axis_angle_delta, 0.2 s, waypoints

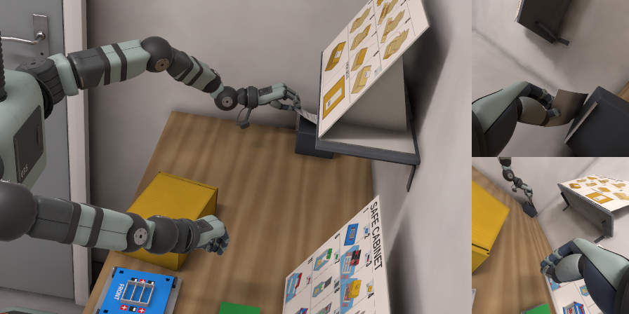R 545 -100 908, 20 34 -92, 60 70 39, 0, tips 12 35 103, 18 42 105, 4 41 105, -11 42 103. L 685 567 900, 82 26 -52, -53 0 -85, 0, tips 13 -35 104, 20 -47 105, 6 -43 105, -9 -35 50. Base. Camera 640 -1145 1812, -5 84 -54, 99 13 10

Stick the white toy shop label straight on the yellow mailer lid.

right position: 0.0 0.0 0.0; thumb: 0.0 0.3 -0.1; index: 0.0 -0.3 -0.1; middle: 0.0 -0.1 0.0; ring: 0.0 0.1 0.0
left position: 0.1 0.0 4.2; rotation: -0.84 0.50 -0.22 0.1; thumb: 0.0 -0.2 -0.1; index: 0.0 0.1 0.0; middle: 0.0 0.2 -0.1; ring: 0.0 0.0 0.1
base: 0.0 0.0 0.0
